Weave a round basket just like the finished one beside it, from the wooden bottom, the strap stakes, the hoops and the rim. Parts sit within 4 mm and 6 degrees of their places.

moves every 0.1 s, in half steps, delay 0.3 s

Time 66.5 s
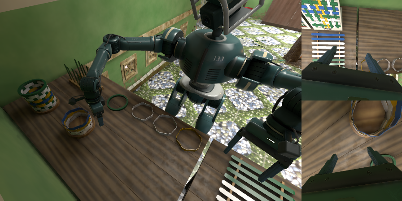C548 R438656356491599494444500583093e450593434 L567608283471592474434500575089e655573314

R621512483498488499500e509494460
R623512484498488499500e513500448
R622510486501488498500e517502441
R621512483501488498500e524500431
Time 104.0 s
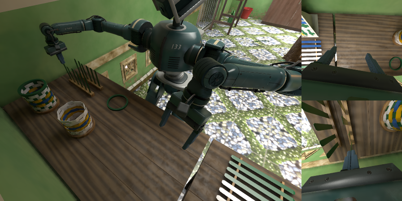C548 R354641461500600499441500419000e415593503 L519602304470592475436500577089e607568332

R500462500e500460500 L500464500e500462500
R500462500e500460500 L500462500e500462500
R500464500e500462500 L500464500e500462500
R499464502e500462500 L500462500e500462500
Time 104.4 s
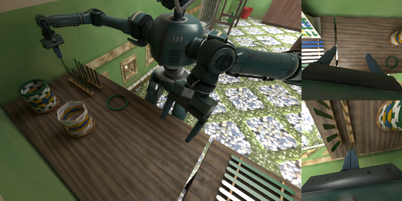C548 R354630461500600499441500419000e415583503 L519592304470592475436500577089e607559332

R499460502e500462500 L500460500e500460500
R500458500e500460500 L500460500e500460500
R500462500e500460500 L500462500e500460500
R500462500e500460500 L500462500e500462500
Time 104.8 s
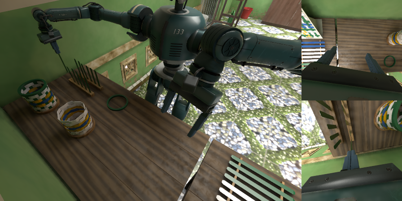C548 R354622461500600499441500419000e415575503 L519584303470592475436500577089e607550332

R500462500e500462500 L500462500e500462500
R501460498e500462500 L500460500e500462500
R500466500e500462500 L500466500e501464498
R500478500e500464500 L500478500e503468499
